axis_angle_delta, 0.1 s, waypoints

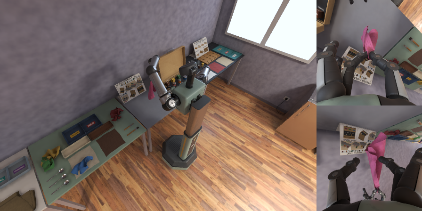R 487 -129 257, 71 59 -39, -65 76 -1, 46, tips 0 -33 145, 23 103 129, 0 31 146, -23 100 132. L 589 -3 473, 0 0 -100, -50 87 0, 0, tips 0 7 144, 23 -78 145, 0 -5 148, -23 -77 145. Base. Camera -516 891 1618, 49 -43 -76, -67 -74 -1

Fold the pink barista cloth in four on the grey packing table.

right position: 1.3 3.9 -0.2; rotation: 0.21 -0.26 -0.94 7.4; gripper: 4.4; thumb: 0.0 0.1 0.0; index: 0.0 0.0 0.0; middle: 0.0 -0.2 0.0; ring: 0.0 0.3 -0.3
left position: 0.0 0.0 -0.1; rotation: 0.05 -0.14 0.99 0.1; thumb: 0.0 -2.0 -1.1; index: 0.0 0.0 0.0; middle: 0.0 3.3 -2.2; ring: 0.0 -0.1 0.0
base: 0.0 0.0 0.0
